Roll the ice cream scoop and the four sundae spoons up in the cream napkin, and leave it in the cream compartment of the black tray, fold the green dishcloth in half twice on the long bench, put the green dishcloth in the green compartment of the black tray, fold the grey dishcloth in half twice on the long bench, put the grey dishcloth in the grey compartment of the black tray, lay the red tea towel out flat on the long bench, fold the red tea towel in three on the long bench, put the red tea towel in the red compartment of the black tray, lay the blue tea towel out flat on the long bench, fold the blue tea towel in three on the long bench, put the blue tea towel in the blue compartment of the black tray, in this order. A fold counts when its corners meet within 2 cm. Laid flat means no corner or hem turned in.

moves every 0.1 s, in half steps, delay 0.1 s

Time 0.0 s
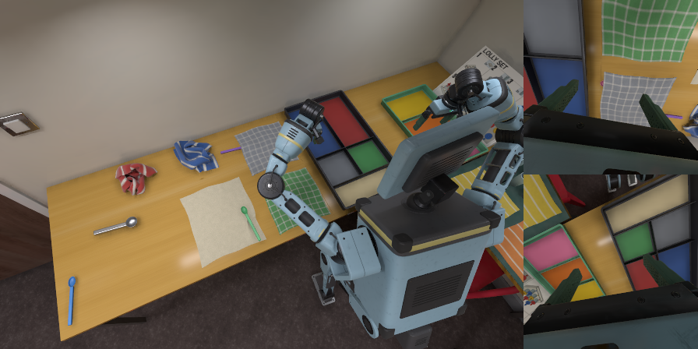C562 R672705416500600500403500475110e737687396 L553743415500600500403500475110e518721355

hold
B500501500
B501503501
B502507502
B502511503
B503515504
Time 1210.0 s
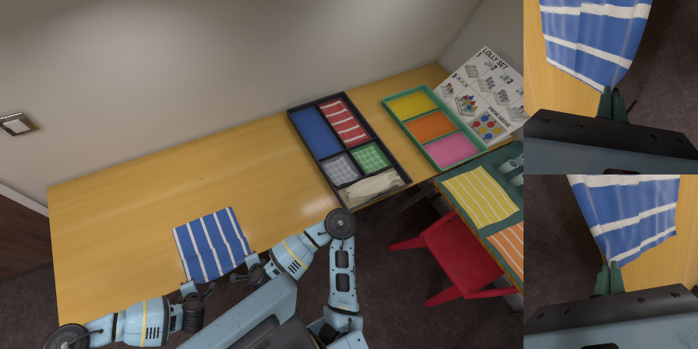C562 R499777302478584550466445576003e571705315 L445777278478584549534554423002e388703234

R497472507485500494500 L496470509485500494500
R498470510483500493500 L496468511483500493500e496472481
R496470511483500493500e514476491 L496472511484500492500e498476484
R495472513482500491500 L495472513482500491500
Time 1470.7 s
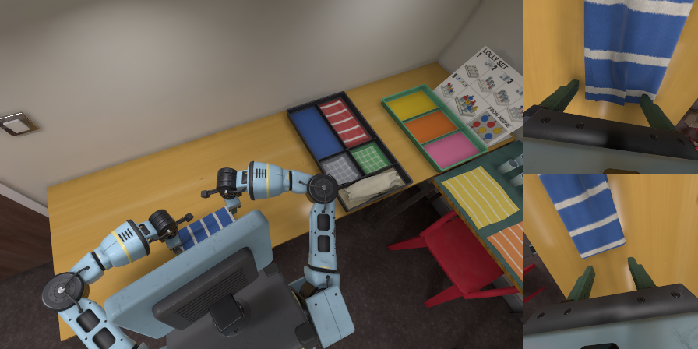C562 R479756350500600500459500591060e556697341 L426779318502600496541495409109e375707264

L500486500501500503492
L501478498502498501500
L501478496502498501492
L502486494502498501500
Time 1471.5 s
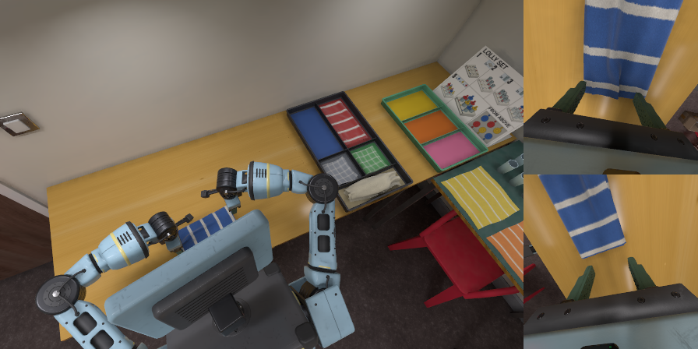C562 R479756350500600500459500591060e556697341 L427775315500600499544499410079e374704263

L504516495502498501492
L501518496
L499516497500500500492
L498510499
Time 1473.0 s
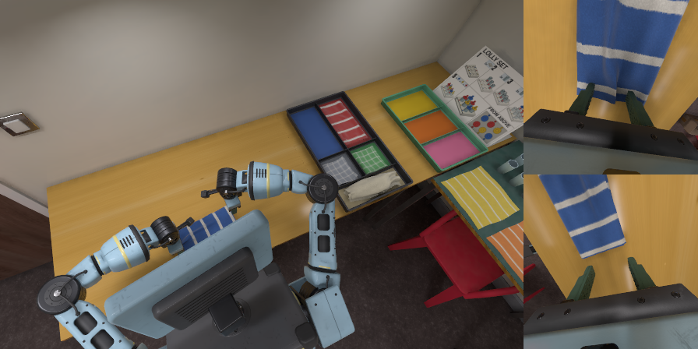C562 R479756350500600500459500591060e556697341 L428779314499600500545500411056e373706263

L500502500500500500504
L501498498
L501500496500500500506
L501502496
L501502496500500500504
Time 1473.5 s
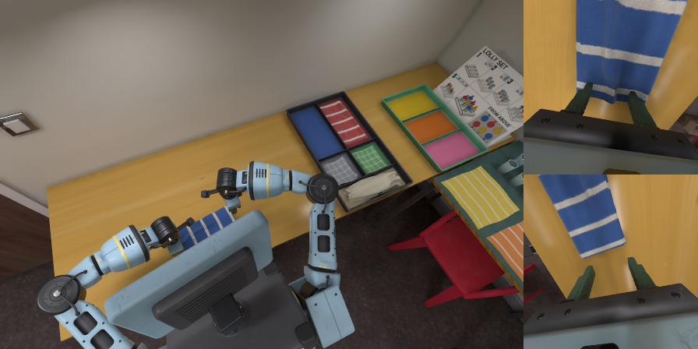C562 R479756350500600500459500591060e556697341 L428779314499600500545500411063e373706263

L501502496
L501502496500500500503
L501504496
hold
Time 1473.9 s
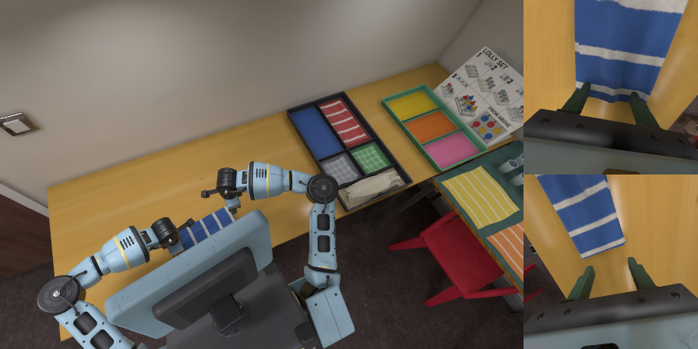C562 R479756350500600500459500591060e556697341 L428779313499600500545501411069e373706262

L501502498
hold
hold
L500504500500500500503
hold
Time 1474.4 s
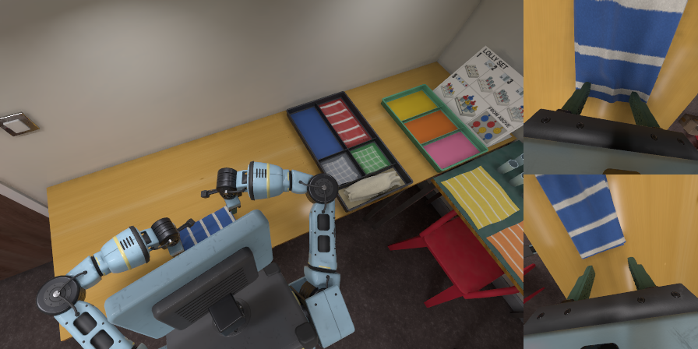C562 R479756350500600500459500591060e556697341 L428779313499600500545501411071e373706262

L499502502500500500504
L499502504
L499504504500500500503
L499504504
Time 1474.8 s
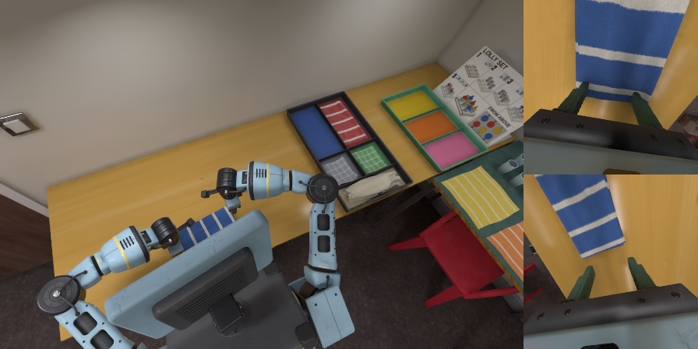C562 R479756350500600500459500591060e556697341 L428779313499600500546500411079e373706262

hold
hold
L499502502
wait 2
L499494504
L497482503500500500497
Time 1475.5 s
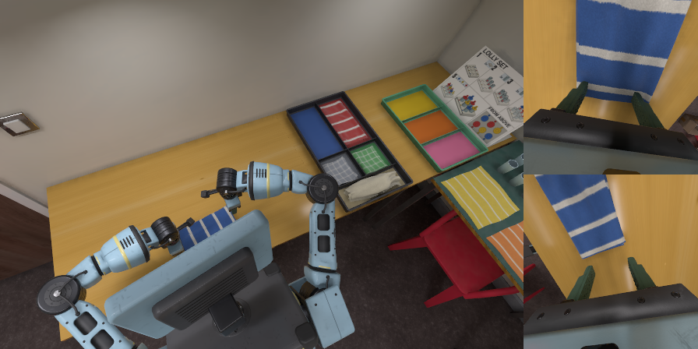C562 R479756350500600500459500591060e556697341 L428779314499600500546500411079e373706263

L495468502
L493458502501500498493
L491454496
L488454493500502500493
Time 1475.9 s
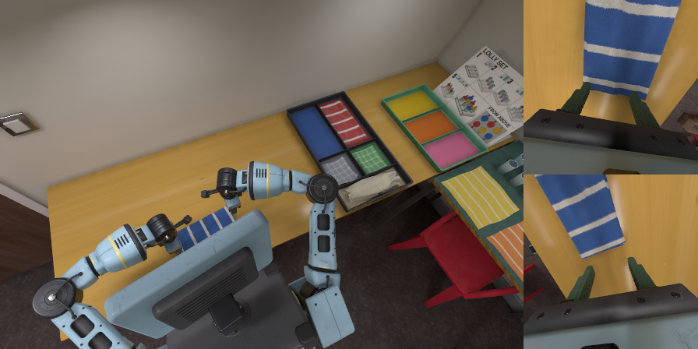C562 R479756350500600500459500591060e556697341 L426772314500600500546500411070e373703261

L487456490
L487460490500502500497
L488468493e496480483
L489478496
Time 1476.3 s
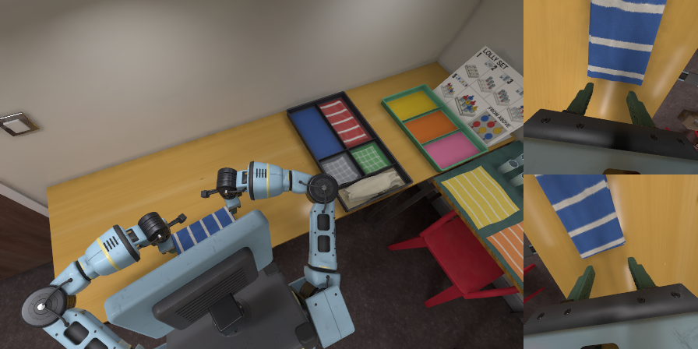C562 R479756350500600500459500591060e556697341 L424763312500600500544500410060e371700257

L494488498
L498496499
hold
hold
B496500500
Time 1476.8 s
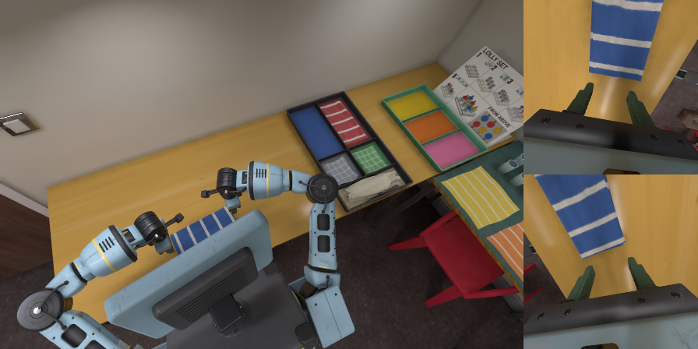C562 R479756350500600500459500591060e556697341 L422760312500600500544500410060e370698255

B484501501
B468502502
B455502502
B448503502
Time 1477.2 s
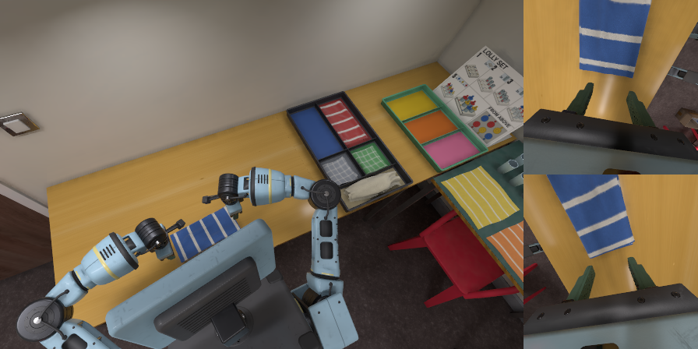C562 R482756342500600500459500591060e558697335 L425761303500600500545500410060e373698248

B448503503
B454502503
B466502502
B482501501
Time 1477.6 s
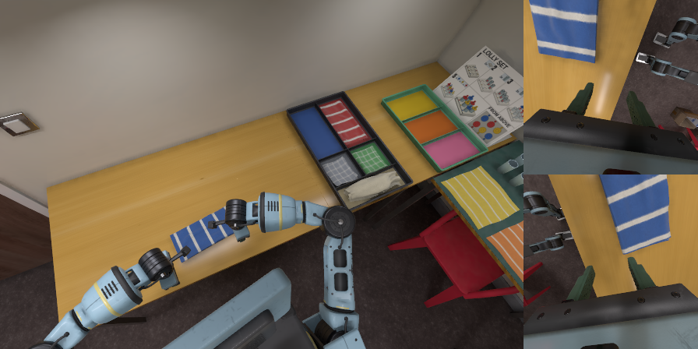C562 R489756320500600500458499591060e565697315 L432760282500600500545501411060e380698227

hold
hold
hold
hold
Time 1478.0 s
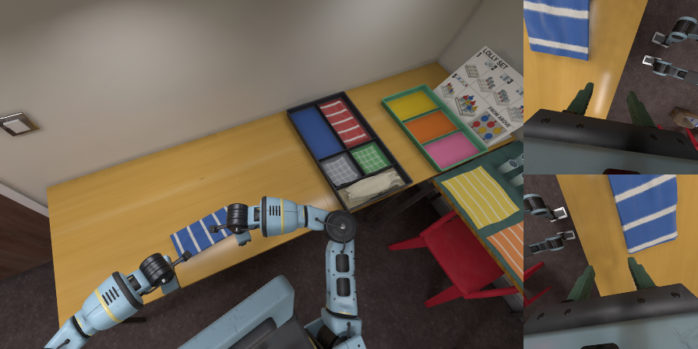C562 R489756319500600500458500591060e566697311 L433761280500600500545500411060e382698222

hold
hold
hold
R495502502500492500505 L495498502
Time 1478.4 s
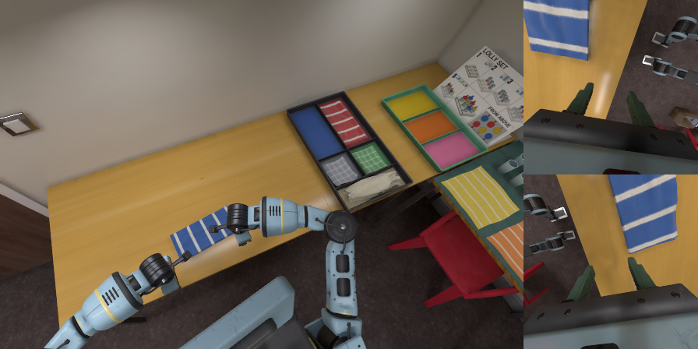C562 R490756319500600500458500591060e566697311 L433760280500600500545500411060e382698223

R489502502500484500506 L492494503500500500503
R479504505500474500500 L487490506500502500500
R474506507500466500504 L482488508500502500496
R474510507500464500500 L482488508
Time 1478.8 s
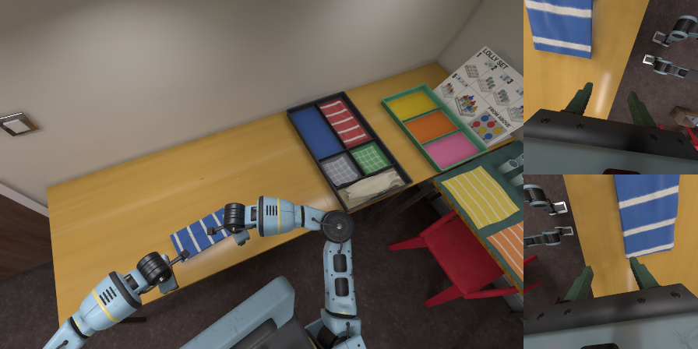C562 R486757319500600500445500583070e564698312 L431759281500600500544500410063e381697222

R474510507500464500503 L484490509500502500496
R474510507500464500500 L481490510
R474508507500464500504 L479490509
R472510506500464500500 L482488508500502500500
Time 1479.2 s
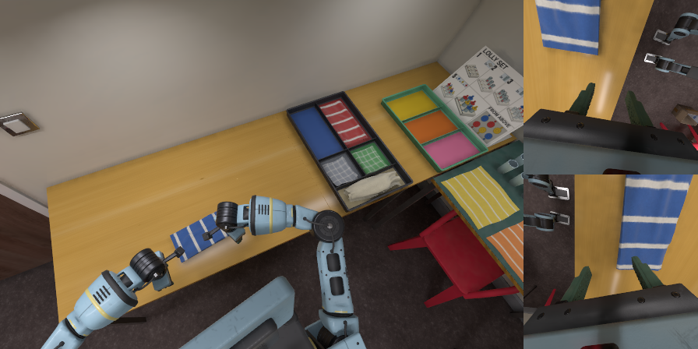C562 R481759321500600500424500565077e558700312 L427757283500600500544500410055e381697221

R471510508500464500504 L484488509
R471510508502464501500 L482490508
R472510506502464501504e473504498 L482490508500502500496
R474508507500464500500e474504496 L482488508
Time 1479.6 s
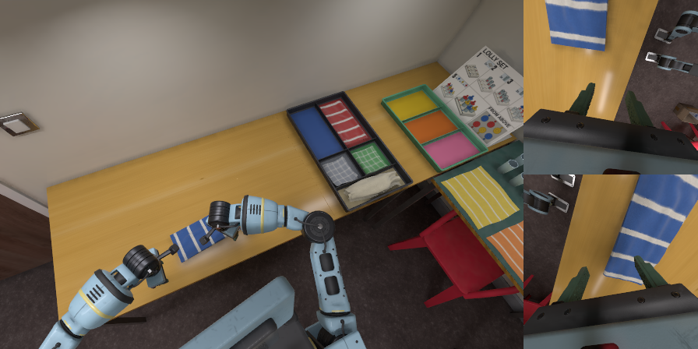C562 R474761322500600500409500542085e551703312 L423754284500600500543500409055e380697220

R473508509500464500503 L481488510500502500496
R476514508500464500500 L480492507
R472506506499464502503 L481484510
R474514505500464500500 L479490509
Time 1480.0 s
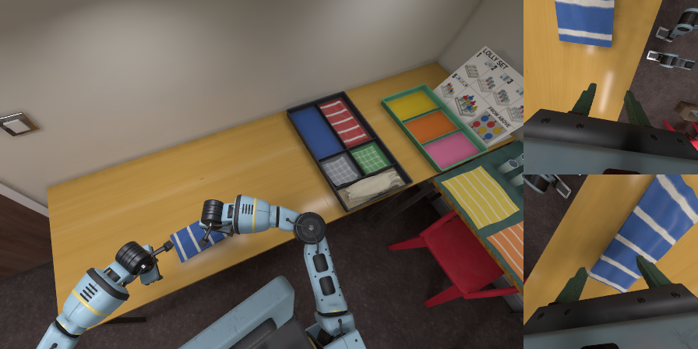C562 R469763324500600500401500516091e545705311 L419751286500600500541500409051e380697219

R474516507502464501503 L476488512500502500495
R471518508500464500500 L476486512
R470516510500464500500 L476484512
R470518510500464500500 L473484513
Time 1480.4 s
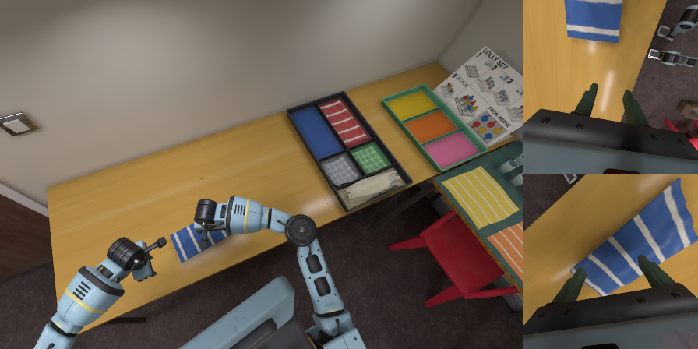C562 R462766325500600499401500488094e539708310 L414749289500600500540500409046e380697219

R469520507500464500505 L473484513500500500495
R468522505502464501500 L473482515
R469522503501466503500 L473482513
R475518503499472502500 L477486510
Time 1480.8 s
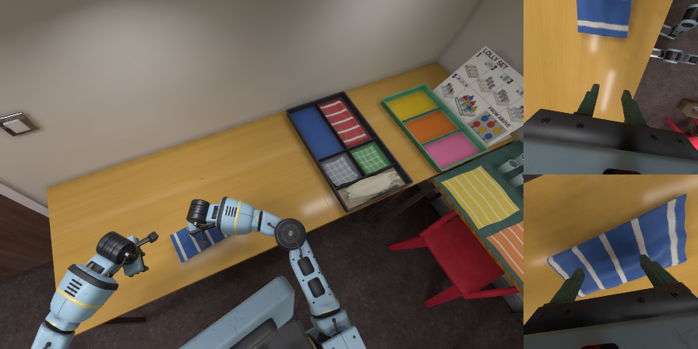C562 R456771327500600500408500461099e531712308 L408745292501600500541499409041e381696220

R483514504500480500500 L484488507
R492516503 L492494503
R497520501500496500504
R500522500
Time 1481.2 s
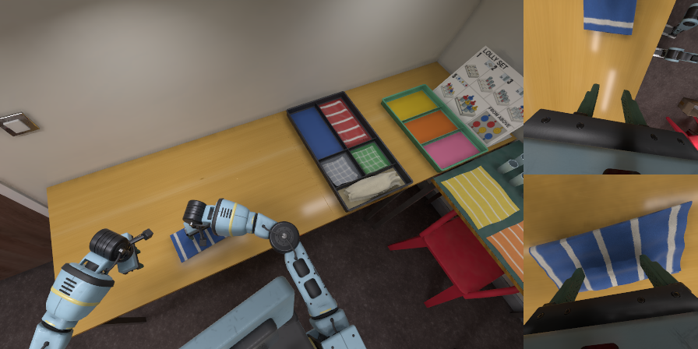C562 R453774328500600499413500450100e527715306 L405743293500600500541500409041e381696220

R500524500500500500497
R500516500
hold
hold
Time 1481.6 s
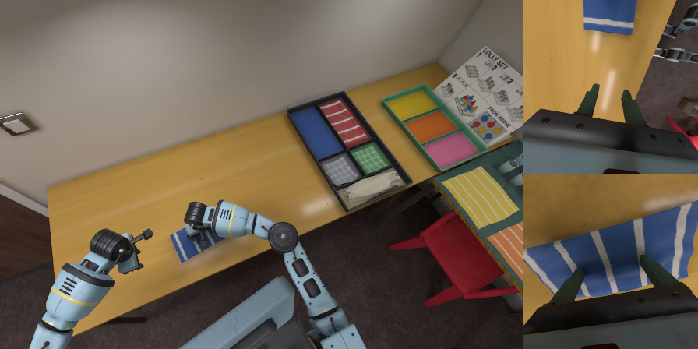C562 R453778327500600499413499450100e527718307 L405743293500600500541500409041e381696220

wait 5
R501500503 L499500502
hold
R500500500
hold
hold
R500502500
R500504500
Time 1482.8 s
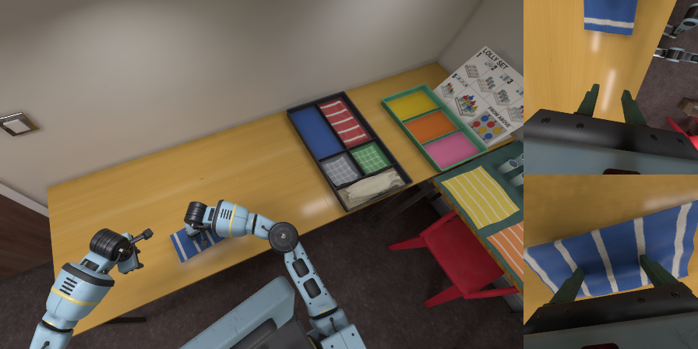C562 R453778328500600499413499450100e527718307 L405743293500600500541500409041e381696220

R500506500
R500506500
R500504500500506500500
R500504500500514500500
